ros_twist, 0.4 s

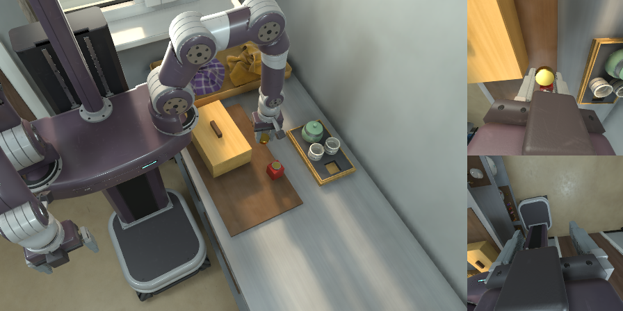R 305 -170 312, 0 0 -100, 0 -100 0, 94. L 109 475 118, 0 0 -100, 29 96 0, 38. Base. Camera 663 34 1107, -46 27 -85, 47 88 3

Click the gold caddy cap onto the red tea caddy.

right_twist: {linear: {x: 0.001, y: 0.000, z: 0.000}, angular: {x: 0.00, y: 0.00, z: 0.00}}
right_gripper: {position: 0.094}
left_twist: {linear: {x: 0.194, y: -0.004, z: 0.006}, angular: {x: -0.01, y: 0.01, z: 0.62}}
left_gripper: {position: 0.028}
cmd_vel: {linear: {x: 0.000, y: 0.000}, angular: {z: 0.000}}
